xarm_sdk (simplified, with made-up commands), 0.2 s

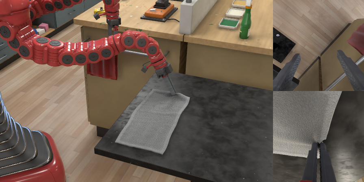R 746 -508 778, 34 -32 -88, 69 73 0, 5. L 592 -106 891, 0 0 -100, 0 100 0, 80. Camera -1 -1878 1702, 33 80 -51, 93 -38 0
right.set_servo_cartesian([745.6, -507.6, 778.3, 180.0, 27.9, 136.7])
right.set_gripper_position(52)
left.set_servo_cartesian([592.2, -106.1, 891.1, 179.8, -0.2, -180.0])
left.set_gripper_position(850)

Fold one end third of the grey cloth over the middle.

right.set_servo_cartesian([736.1, -518.4, 812.5, 180.0, 28.0, 136.7])
right.set_gripper_position(71)
left.set_servo_cartesian([592.2, -106.0, 891.1, 179.8, -0.3, -179.9])
